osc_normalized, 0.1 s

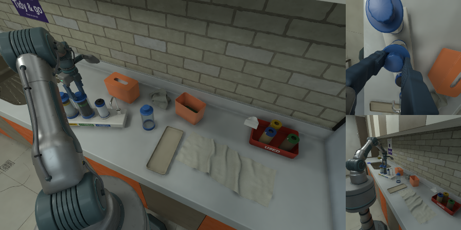R 423 552 211, 0 0 -100, 100 5 0, 40. Base. Camera 49 -263 901, 56 34 -76, 53 -85 1

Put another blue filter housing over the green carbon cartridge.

[0.000, -0.011, 0.000, -0.001, -0.001, -0.135, 0.31, 0.000, 0.000, 0.000]
